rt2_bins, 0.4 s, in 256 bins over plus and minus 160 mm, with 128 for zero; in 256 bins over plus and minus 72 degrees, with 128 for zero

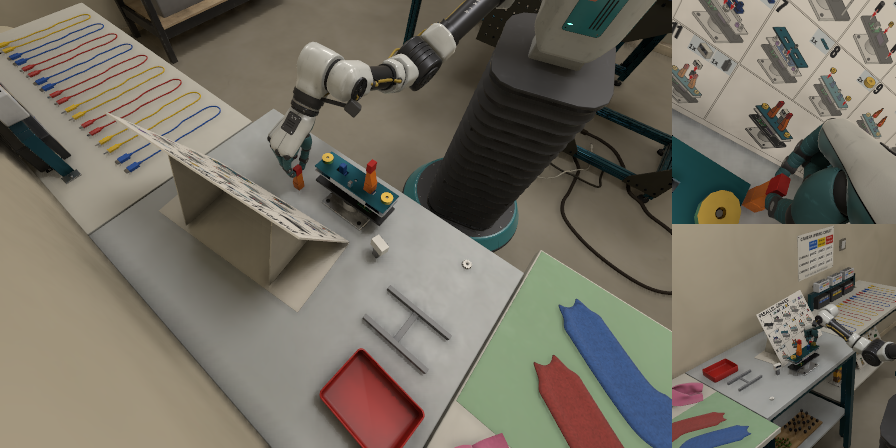R 655 -479 73, -1 0 -100, 97 -26 -1, 5, tips 16 33 124, 16 61 125, 6 45 63, -10 43 56, -22 42 51. Base. Camera 1039 -203 630, -45 -20 -87, -44 90 2

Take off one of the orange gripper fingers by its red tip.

0 129 128 129 128 128 128 216 127 114 130 127 141 130 128 128 130 128 128 129 128 127 129 128 128 128
